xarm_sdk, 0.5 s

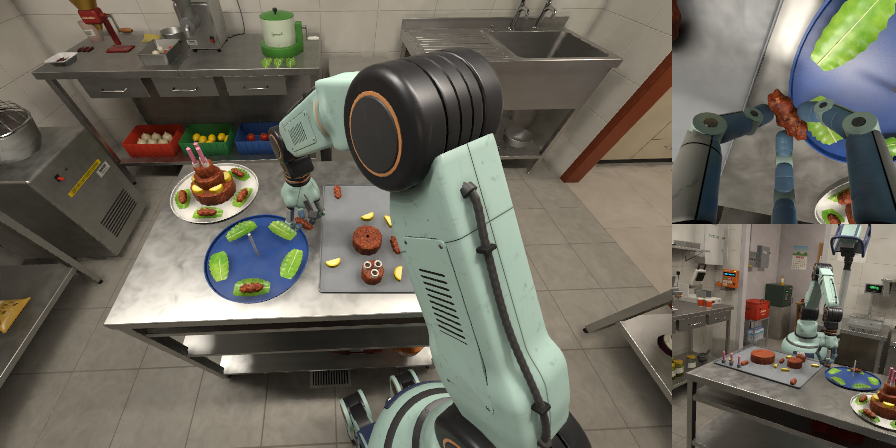R 508 113 936, -1 0 -100, 43 90 -1, 25, tips 0 -20 146, 21 11 146, -16 10 146. Base. Head -20 52. Camera 45 185 1497, 59 -21 -78, -34 -94 0
arm.set_servo_cartesian([507.8, 112.6, 936.3, -179.6, -0.3, 154.5])
arm.set_gripper_position(152)
arm.move_thumb(0.0, -19.8, 145.9)
arm.move_index(20.5, 11.1, 145.8)
arm.move_middle(-16.2, 9.7, 146.1)
base.move(0.0, 0.0, 0.0)
head.move(-19.6, 51.5)

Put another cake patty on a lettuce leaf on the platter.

arm.set_servo_cartesian([549.9, 172.3, 913.4, -180.1, -0.2, 156.5])
arm.set_gripper_position(62)
arm.move_thumb(0.0, -18.2, 145.7)
arm.move_index(16.3, 9.6, 144.6)
arm.move_middle(-14.2, 8.7, 145.1)
base.move(0.0, 0.2, 0.0)
